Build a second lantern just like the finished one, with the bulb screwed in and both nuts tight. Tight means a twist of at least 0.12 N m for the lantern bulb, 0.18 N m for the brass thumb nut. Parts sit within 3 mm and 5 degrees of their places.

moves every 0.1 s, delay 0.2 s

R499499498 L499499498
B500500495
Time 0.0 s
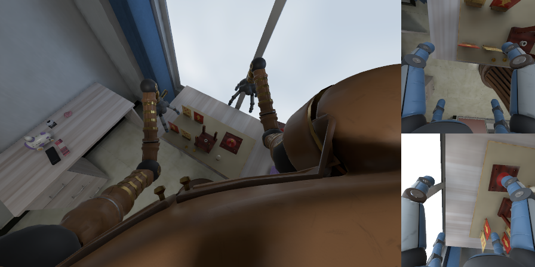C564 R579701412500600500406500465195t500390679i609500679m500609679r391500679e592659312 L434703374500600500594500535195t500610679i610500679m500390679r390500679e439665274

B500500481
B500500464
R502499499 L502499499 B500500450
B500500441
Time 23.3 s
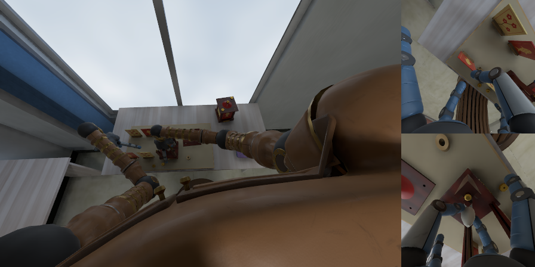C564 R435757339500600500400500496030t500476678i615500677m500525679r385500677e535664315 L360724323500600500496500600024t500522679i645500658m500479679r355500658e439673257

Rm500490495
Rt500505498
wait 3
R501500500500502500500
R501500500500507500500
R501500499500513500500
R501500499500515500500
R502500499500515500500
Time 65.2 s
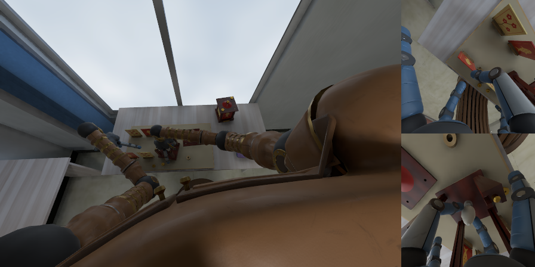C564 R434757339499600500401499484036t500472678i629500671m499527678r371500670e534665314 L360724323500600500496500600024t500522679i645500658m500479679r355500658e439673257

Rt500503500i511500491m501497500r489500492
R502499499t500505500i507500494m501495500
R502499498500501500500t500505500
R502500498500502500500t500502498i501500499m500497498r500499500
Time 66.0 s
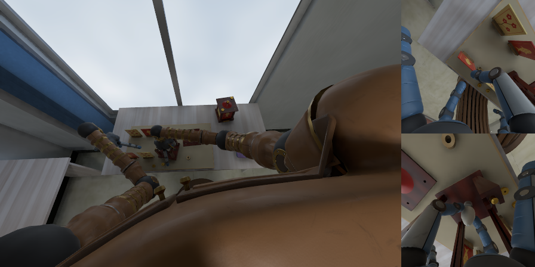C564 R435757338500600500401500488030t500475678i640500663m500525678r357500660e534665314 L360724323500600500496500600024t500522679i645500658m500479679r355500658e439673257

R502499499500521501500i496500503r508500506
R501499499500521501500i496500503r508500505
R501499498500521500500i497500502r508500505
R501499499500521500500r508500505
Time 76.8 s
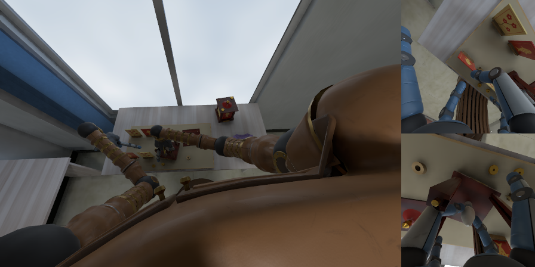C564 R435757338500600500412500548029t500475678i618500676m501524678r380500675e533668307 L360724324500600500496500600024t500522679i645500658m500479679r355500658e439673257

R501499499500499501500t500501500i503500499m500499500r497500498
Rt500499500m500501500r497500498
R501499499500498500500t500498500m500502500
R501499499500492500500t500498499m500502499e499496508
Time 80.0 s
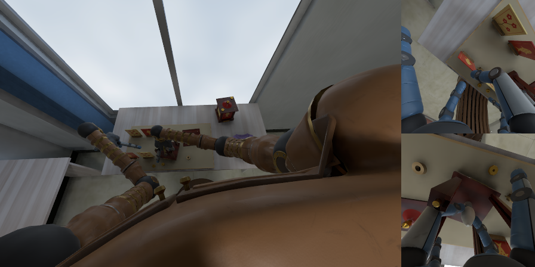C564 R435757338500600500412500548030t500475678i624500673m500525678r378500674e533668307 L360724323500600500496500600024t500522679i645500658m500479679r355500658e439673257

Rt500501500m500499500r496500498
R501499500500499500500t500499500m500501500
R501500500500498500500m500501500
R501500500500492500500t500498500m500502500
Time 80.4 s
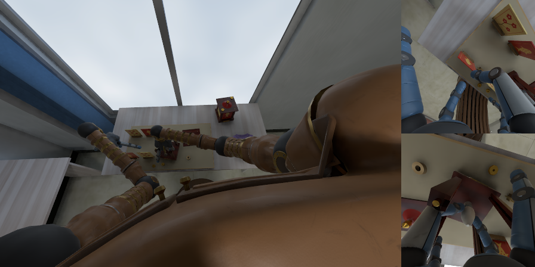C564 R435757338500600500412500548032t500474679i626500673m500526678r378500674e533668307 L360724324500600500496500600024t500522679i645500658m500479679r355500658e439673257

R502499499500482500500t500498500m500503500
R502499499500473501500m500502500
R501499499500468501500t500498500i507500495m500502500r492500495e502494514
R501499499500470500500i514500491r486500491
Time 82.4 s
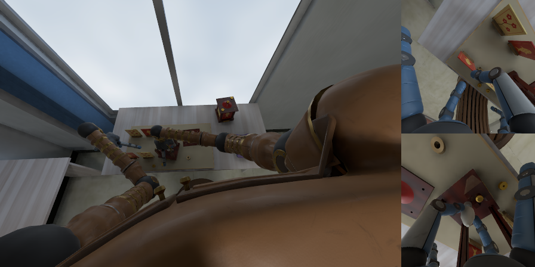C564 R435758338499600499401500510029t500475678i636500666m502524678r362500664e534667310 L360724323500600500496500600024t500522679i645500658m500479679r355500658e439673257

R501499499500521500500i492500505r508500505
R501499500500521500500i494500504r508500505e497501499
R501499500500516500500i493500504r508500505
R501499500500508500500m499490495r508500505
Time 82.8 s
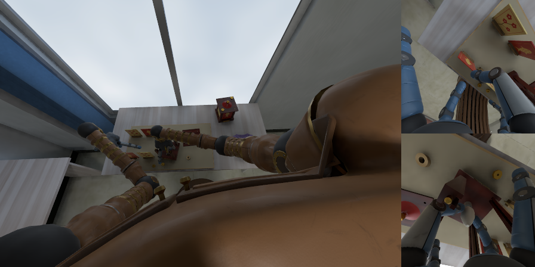C564 R435758338500600500408500538029t500475678i628500671m500524678r370500670e533668308 L360724324500600500496500600024t500522679i645500658m500479679r355500658e439673257

Rt500506497i497500502m499492496r509500505
Rt500505498i497500501m499493497r506500503
Rt500502499i499500500m498497499r502500501
Rt500501499m499498499r499500499
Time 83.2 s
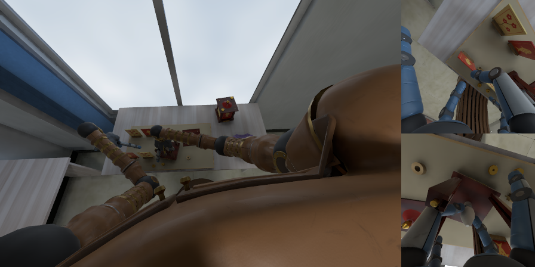C564 R435757338500600500412500548030t500475678i621500675m501524678r381500676e533668307 L360724324500600500496500600024t500522679i645500658m500479679r355500658e439673257

R501499500500499501500t500501500i502500499m500499500r497500499
R501499500500498501500t500499500m500501500r498500499
R502499499500498500500m500502500
R502499499501492500500t500498499m500502499
R501499499501482500500t500498499m500503499
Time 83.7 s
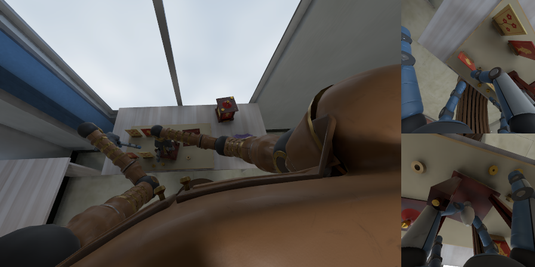C564 R435757338499600500412499547033t500473679i623500674m501525679r379500675e533668307 L360724324500600500496500600024t500522679i645500658m500479679r355500658e439673257

R501499500500474500500t500498500
R502499499500469500500i510500494m500503501r489500493
R502499499500469500500t500499501i516500489r484500490
R501499499500474500500i516500489r484500489e499492515
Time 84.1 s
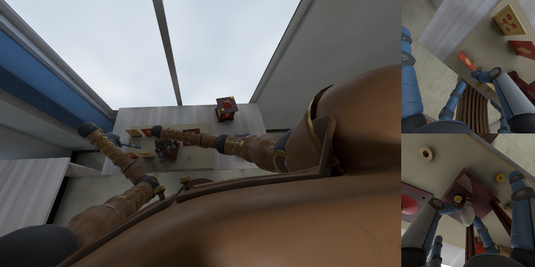C564 R435757338499600500401499511038t500471678i624500673m501529678r377500674e534667310 L360724324500600500496500600024t500522679i645500658m500479679r355500658e439673257

R501500499500483500500t500499500i514500490m499501500r486500490
R501499500500493500500i509500493r490500492
R501499499i506500495r492500494
hold
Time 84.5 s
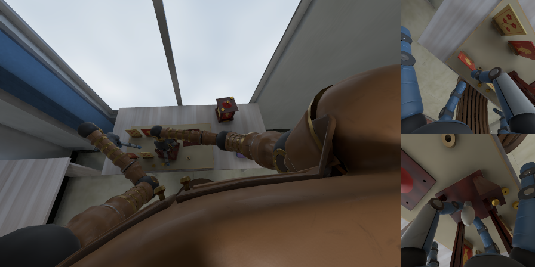C564 R435757338500600500401500484040t500470679i643500660m500530679r359500661e534665314 L360724323500600500496500600024t500522679i645500658m500479679r355500658e439673257

hold
Rt500504500i501500499m500496500
R502499499500501500500
R502499499500502500500t500504500m500495500
R501499500500503500500t500504500m500495500
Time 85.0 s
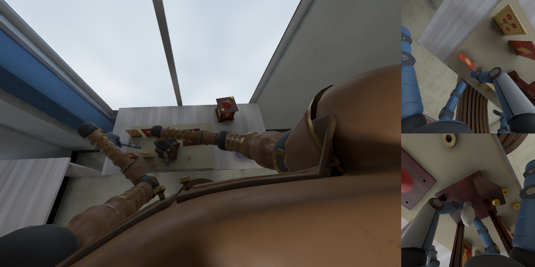C564 R435757338500600500401500484040t500471678i645500658m500530679r354500658e534665314 L360724323500600500496500600024t500522679i645500658m500479679r355500658e439673257

R501499500500509500500t500502499i499500501m500497498
R501500500500515500500t500505497i495500504m500493496r503500502
R501500499500519500500t500507496i493500506m500489494r508500506
R502499499500521500500i492500506m499490495r508500507
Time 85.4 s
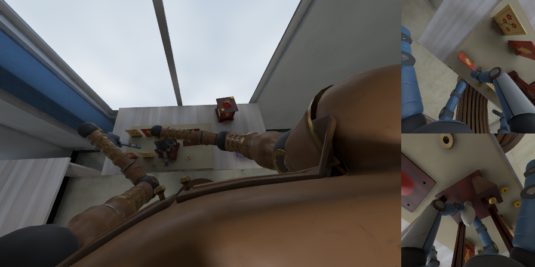C564 R435757338500600500400500495032t500474679i646500658m500526679r354500658e534666312 L360724323500600500496500600024t500522679i645500658m500479679r355500658e439673257

R501499499500521501500i492500506r508500506
R501499499500521501500i492500506r508500506
R501499499500522500500i492500505r509500506
R501499500500520500500i492500505
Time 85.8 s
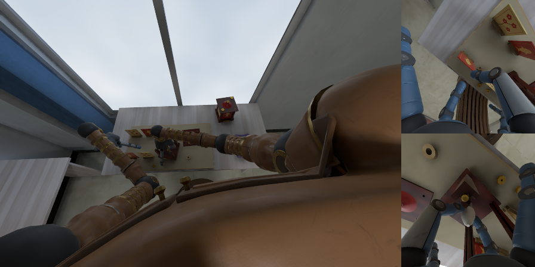C564 R435758338499600500403500522030t500475678i637500664m500524678r361500664e534667309 L360724323500600500496500600024t500522679i645500658m500479679r355500658e439673257

R501499500501512500500i492500505r499500499
Ri492500505
Ri491500505
Ri491500504
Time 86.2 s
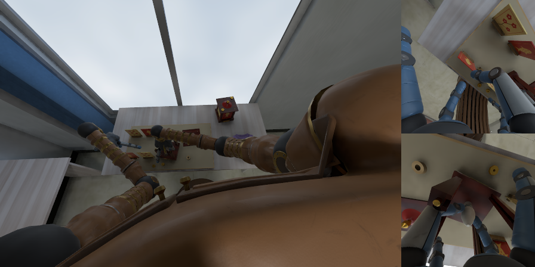C564 R435758338500600500412500548030t500475678i627500671m500524678r376500674e533668306 L360724323500600500496500600024t500522679i645500658m500479679r355500658e439673257

hold
Ri495500502
Rt500503499i500500501m499495498r497500498
R501498500500499500500t500501500i503500499m500499500r499500500
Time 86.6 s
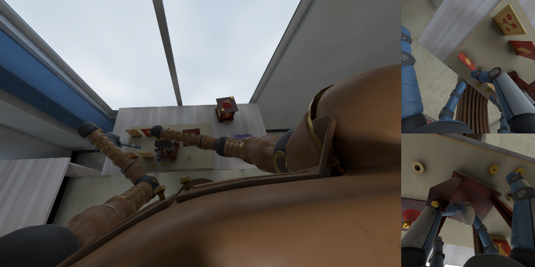C564 R435758338500600500412499548030t500475678i617500676m500524678r376500674e533668306 L360724324500600500496500600024t500522679i645500658m500479679r355500658e439673257

Rt500499500m500501500
R501499500500498500500t500499500m500502500r499500499
R501499499500492500500t500498499m500502499
R501499499500482500500i502500499m500502500
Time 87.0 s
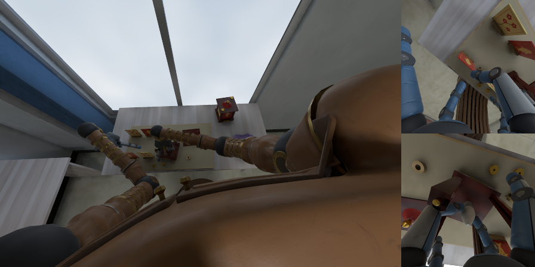C564 R435757339500600500412500547032t500474679i619500676m500526678r377500675e533668307 L360724324500600500496500600024t500522679i645500658m500479679r355500658e439673257

R501499499500474500500i505500497m500502500r498500499e502495512
R502499498500469500500t500499500i506500497r497500499
R502499498500469500500t500499501i514500491m500502501r487500491
R501499499500474500500t500498501i517500489r489500492
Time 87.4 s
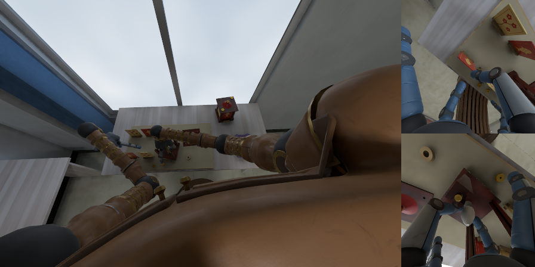C564 R435757338500600500401500511036t500472678i623500673m500528678r374500673e534667310 L360724324500600500496500600024t500522679i645500658m500479679r355500658e439673257

R501499499500483500500i517500488m500502501r484500488
R501499500499493500500i512500491r486500489
Ri507500494
R501500499500500500500r492500493
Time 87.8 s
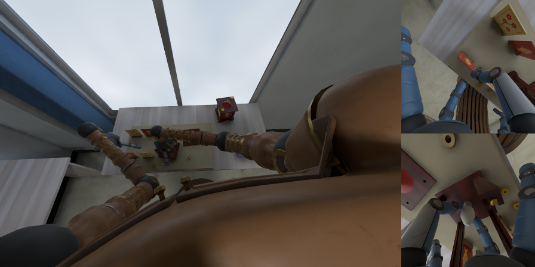C564 R435757338500600500401500484040t500470679i642500661m500529679r362500664e534665313 L360724323500600500496500600024t500522679i645500658m500479679r355500658e439673257

Ri502500498r495500496
Rr495500496
Rt500505500m500495500
R501499500500501500500i501500500
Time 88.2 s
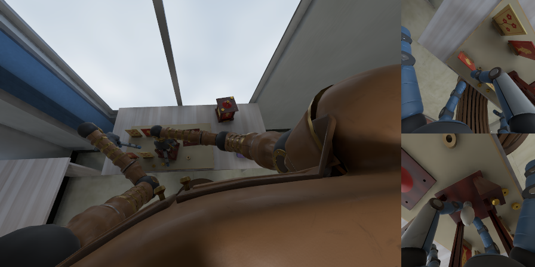C564 R435757338500600500401500484040t500470679i645500658m500530679r355500659e534665313 L360724323500600500496500600024t500522679i645500658m500479679r355500658e439673257

R501499500500502500500
R501499500500502501500t500501499m500498499
R501499499500506501500t500503498i497500503m500495497r500501500
R501499499500512500500t500506496i494500505m500491495r504500503
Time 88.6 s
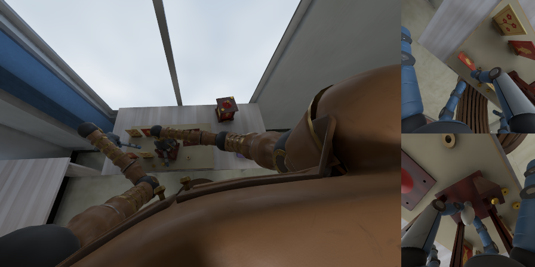C564 R435757338500600500401500486032t500474679i646500657m500526679r356500659e534666313 L360724323500600500496500600024t500522679i645500658m500479679r355500658e439673257

R501499500500517500500t500508496i492500507m499490495r508500507e497500499
R501499500500520500500i492500507r510500507
R501499500500521500500i492500506r507500505
R501500499500521500500i492500506r506500504
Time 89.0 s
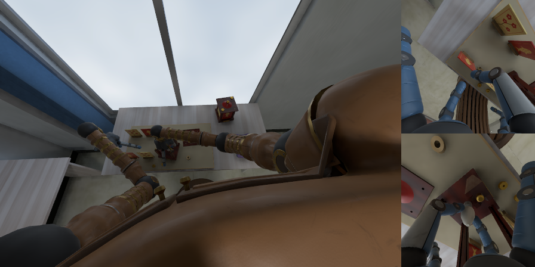C564 R435757338500600500400500506030t500475678i640500663m501524677r363500665e534666312 L360724323500600500496500600024t500522679i645500658m500479679r355500658e439673257

R501500499500522500500i492500505r508500505
R501499500501522500500i492500505r508500505
R501499500501516500500
R501499499500507500500i493500504r506500503
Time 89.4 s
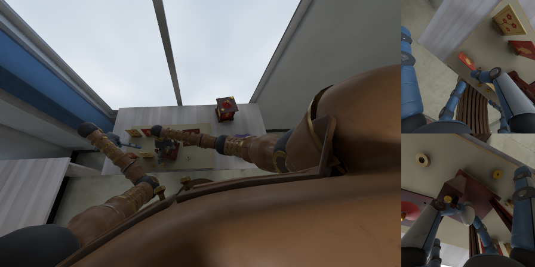C564 R435757339500600500408500539029t500475678i630500670m501524677r372500671e533667308 L360724324500600500496500600024t500522679i645500658m500479679r355500658e439673257

hold
R502499500i495500503r504500502
Ri496500502r504500502
Rt500503499i499500500m500496498r501500501
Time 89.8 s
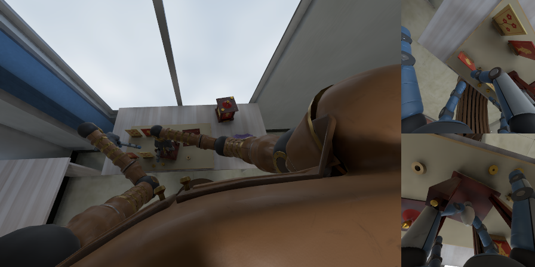C564 R435757338500600500412500548029t500475678i623500674m500524677r379500675e533668307 L360724323500600500496500600024t500522679i645500658m500479679r355500658e439673257

R501499499t500499500i502500499m499500500r499500499
R501499499500498501500m500501500
Rt500498500m500501500
R501500499500492500500t500498500m500502500
R501500499501482500500r499500500
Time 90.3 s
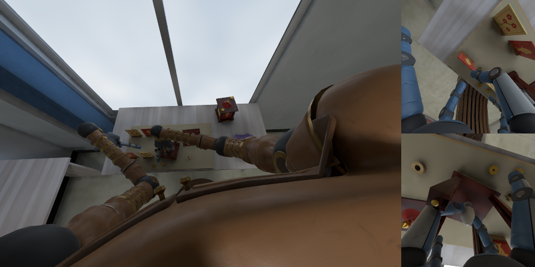C564 R435757338499600500412499547032t500473678i624500674m500525678r379500675e533668307 L360724324500600500496500600024t500522679i645500658m500479679r355500658e439673257

R501499499501474500500e501494513
R502498499500469500500i509500494m500502500r490500494
R502499500500469500500t500499500i514500491m500503500r484500490
R501500499500474500500i514500490m500503501r484500489
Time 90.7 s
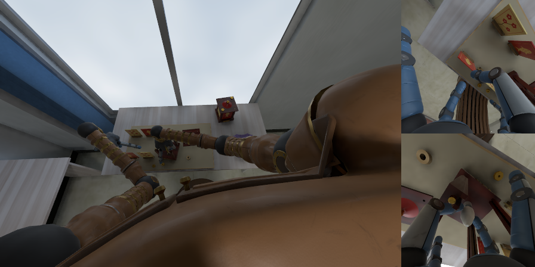C564 R434757338499600501402499518036t500472678i624500674m500527678r378500674e534667311 L360724324500600500496500600024t500522679i645500658m500479679r355500658e439673257

R501499500500483500500t500499501i513500490r485500489
R501498500499493500500t500499501i509500492r490500492
Ri507500494
R501500499500500500500r497500497
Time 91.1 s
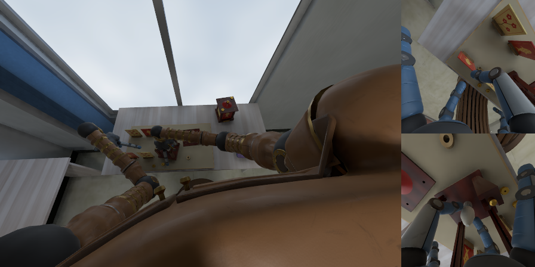C564 R434757338499600500401499484040t500471679i640500663m500530679r359500662e534665313 L360724323500600500496500600024t500522679i645500658m500479679r355500658e439673257

Ri502500498
Rt500506500m500495500r499500499
R501499499500501500500i501500499
R502499499500502500500t500506500m500495500
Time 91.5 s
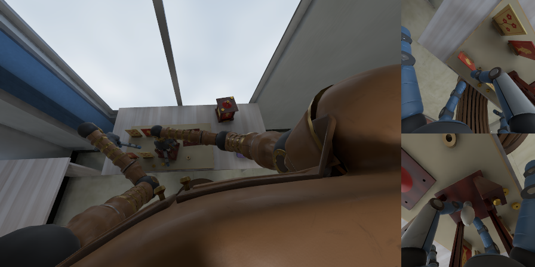C564 R434757338499600500401499484040t500470679i645500658m500530679r355500658e534665313 L360724323500600500496500600024t500522679i645500658m500479679r355500658e439673257

R502499499500502500500t500502499m500499499
R501499499500506500500t500504497i497500503m500495497r503500502
R501499499500512500500t500507496i494500505m500490495r507500506
R501499499500517500500t500508496i492500506m500489495r508500506
